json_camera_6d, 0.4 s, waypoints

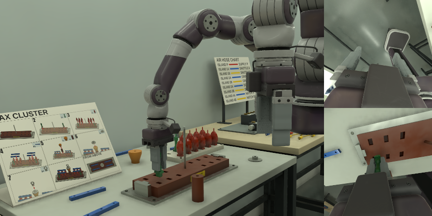R -9 182 1076, 3 99 13, 68 -12 72, 17. L 205 46 636, 2 99 13, 3 -13 99, 94. Base. Camera 1222, -3 -99 -12
{"right": {"position": [-0.009, 0.182, 1.076], "rotation": [-0.733, -0.066, 0.677, 0.679, -0.122, 0.724], "gripper": 0.017}, "left": {"position": [0.205, 0.046, 0.636], "rotation": [-0.999, 0.021, 0.029, 0.026, -0.130, 0.991], "gripper": 0.094}, "base": [0.000, 0.000, 0.000]}

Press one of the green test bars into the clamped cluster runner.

{"right": {"position": [-0.011, 0.185, 1.059], "rotation": [-0.733, -0.062, 0.678, 0.680, -0.113, 0.725], "gripper": 0.000}, "left": {"position": [0.205, 0.046, 0.637], "rotation": [-0.999, 0.021, 0.029, 0.026, -0.130, 0.991], "gripper": 0.094}, "base": [0.000, 0.000, 0.000]}
